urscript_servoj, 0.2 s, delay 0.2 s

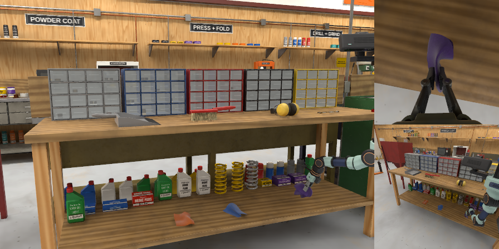R joints 52 7 72 -2 -54 6, 279 -373 393, 24 -35 -91, -85 -53 -2, 8. Torso joints 6. Base. Camera 1024 1516 1132, 3 -99 -15, -100 -3 -1
servoj([0.9159, 0.1164, 1.2561, -0.0304, -0.9354, 0.1083])
rq_move(233)
set_torso([0.006])
set_base([0.000, 0.000, 0.0000])

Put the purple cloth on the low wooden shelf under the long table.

servoj([1.0486, 0.1991, 0.9184, 0.0328, -0.6604, -0.0564])
rq_move(243)
